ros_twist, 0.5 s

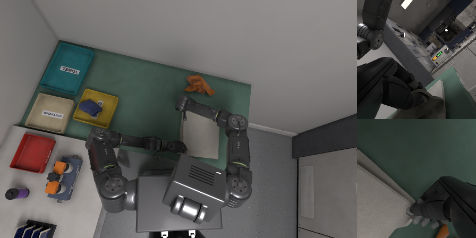R 536 -104 54, 13 -67 -73, 28 73 -63, 0, tips 19 41 104, 13 51 107, 4 33 102, -11 39 102, -24 40 92. L 276 -88 52, -8 -73 -67, 7 67 -74, 0, tips 11 -32 105, 19 -43 106, 4 -44 107, -10 -39 103, -23 -39 92. Base. Camera 105 79 1213, 30 -11 -95, -2 -99 11

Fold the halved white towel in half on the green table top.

right_twist: {linear: {x: -0.008, y: -0.008, z: 0.042}, angular: {x: 0.12, y: -0.03, z: 0.03}}
right_gripper: {position: 0.000}
right_thumb: {thumb_x: 0.000, thumb_y: 0.000, thumb_z: 0.000}
right_index: {index_x: 0.000, index_y: 0.000, index_z: 0.000}
right_middle: {middle_x: 0.000, middle_y: 0.000, middle_z: 0.000}
right_ring: {ring_x: 0.000, ring_y: 0.000, ring_z: 0.000}
right_little: {little_x: 0.000, little_y: 0.000, little_z: 0.000}
left_twist: {linear: {x: -0.011, y: -0.018, z: 0.043}, angular: {x: 0.05, y: -0.01, z: 0.00}}
left_gripper: {position: 0.000}
left_thumb: {thumb_x: 0.000, thumb_y: 0.000, thumb_z: 0.000}
left_index: {index_x: 0.000, index_y: 0.000, index_z: 0.000}
left_middle: {middle_x: 0.000, middle_y: 0.000, middle_z: 0.000}
left_ring: {ring_x: 0.000, ring_y: 0.000, ring_z: 0.000}
left_little: {little_x: 0.000, little_y: 0.000, little_z: 0.000}
cmd_vel: {linear: {x: 0.000, y: 0.000}, angular: {z: 0.000}}
